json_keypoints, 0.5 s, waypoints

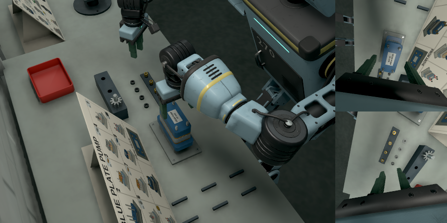R 486 -256 177, 0 0 -100, 77 63 0, 33. L 476 30 177, -1 1 -100, 100 1 -1, 78. Base. Camera 775 598 992, -26 -55 -79, -90 44 -1
{"right": {"points": [486.1, -256.6, 297.1, 466.0, -273.2, 177.0, 506.9, -239.6, 177.1]}, "left": {"points": [477.5, 29.5, 297.1, 525.5, 31.1, 176.7, 427.5, 29.9, 177.6]}, "base": [0.0, 0.0, 0.000]}

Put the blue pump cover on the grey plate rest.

{"right": {"points": [481.1, -294.6, 325.6, 457.2, -296.7, 205.6, 504.8, -293.4, 205.5]}, "left": {"points": [478.7, 12.3, 275.5, 527.2, 13.3, 155.3, 429.2, 12.2, 155.7]}}
